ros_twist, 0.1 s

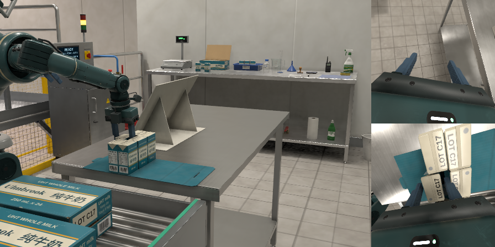R 212 -546 93, 13 3 -99, 17 -99 0, 54. L 488 169 230, 63 -11 -77, -17 -99 0, 78. Base. Camera -802 -1490 471, 81 54 -23, 56 -83 0

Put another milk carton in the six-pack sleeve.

right_twist: {linear: {x: 0.000, y: 0.000, z: 0.000}, angular: {x: 0.00, y: 0.00, z: 0.00}}
right_gripper: {position: 0.055}
left_twist: {linear: {x: 0.000, y: 0.000, z: 0.000}, angular: {x: 0.00, y: 0.00, z: 0.00}}
left_gripper: {position: 0.078}
cmd_vel: {linear: {x: 0.000, y: 0.000}, angular: {z: 0.00}}
